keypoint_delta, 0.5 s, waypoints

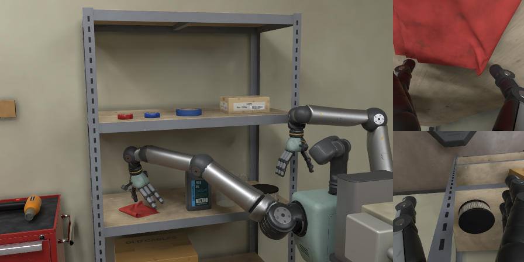R 419 434 1685, 0 100 0, -96 0 -27, 126, tips 0 -75 145, 23 74 147, 0 74 147, -23 74 147. L -248 592 1770, 17 97 18, -74 0 67, 112, tips 0 57 145, 23 -102 130, 0 -73 147, -23 -102 130. Camera 623, 0 15 99, 100 1 0

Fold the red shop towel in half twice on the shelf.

R500500500501500500501500500 L500500500494499506506499495t500508500i500498498m500500500r500498498
